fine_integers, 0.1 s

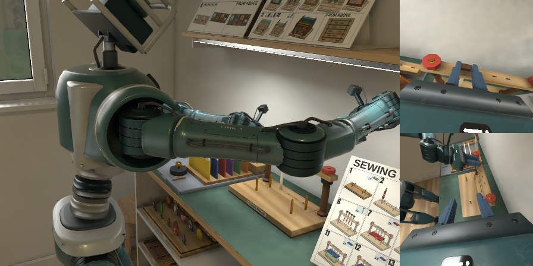R 563 -185 299, -7 79 -60, 99 10 1, 47. L 609 67 194, 89 9 -46, 10 -99 -1, 25. Base. Camera -128 -950 615, 37 88 -30, 92 -38 2
56298,-18481,29944,-15688,-17431,-7893,4709,60868,6681,19392,-26279,-1272,-16076,2479,0,0,0

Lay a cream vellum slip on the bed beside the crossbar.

56298,-18485,29945,-15688,-17431,-7894,4709,60869,6681,19092,-26277,-1274,-16079,8,3,6,1
